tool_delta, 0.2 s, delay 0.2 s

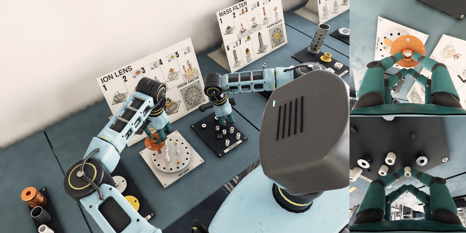R 190 862 678, 35 94 0, 0 0 100, 8, tips 19 -12 130, 19 12 130, -19 6 128, -19 -6 128. L -87 752 535, 0 100 0, -80 0 60, 16, tips 19 16 131, 19 -17 131, -19 -7 128, -19 7 128. Base. Camera 892, -3 77 63, 100 4 0

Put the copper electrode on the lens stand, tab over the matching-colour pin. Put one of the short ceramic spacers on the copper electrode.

R500500500500500500492t500510496i500486493m500493496r500507496 L464468513500499476485t500491497i500514495m500503499r500497499 B500500500
